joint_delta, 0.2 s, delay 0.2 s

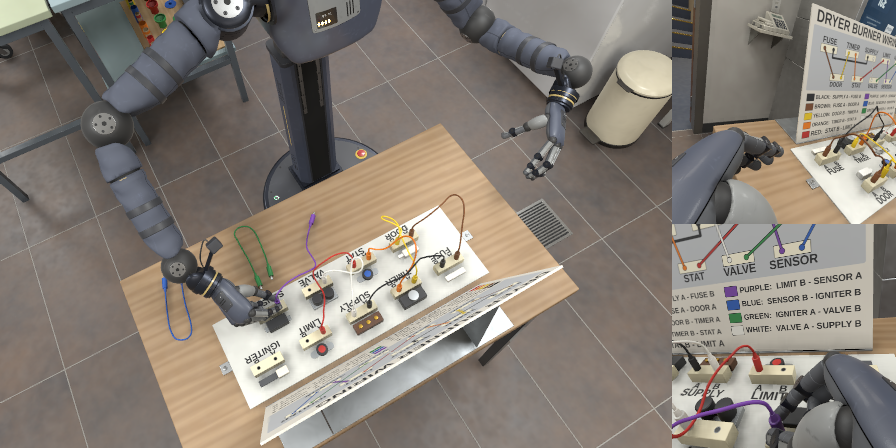R joints 51 74 -89 75 5 29 123, 535 -413 53, 15 73 -67, 99 -14 7, 0, tips 15 36 125, 16 57 125, 6 45 64, -10 43 57, -22 41 52. L joints 17 31 3 88 88 -74 0, 538 236 140, -16 -79 -59, -96 25 -9, 96, tips 15 12 123, 21 -106 124, 4 -106 125, -13 -107 122, -28 -104 102. Torso joints 764. Camera 941 -442 1131, -42 20 -89, 51 86 -4

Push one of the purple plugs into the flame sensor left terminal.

R494493502487505505494499t500516495i503486495m500500499r500501499l500500500 L502500499498499500500500
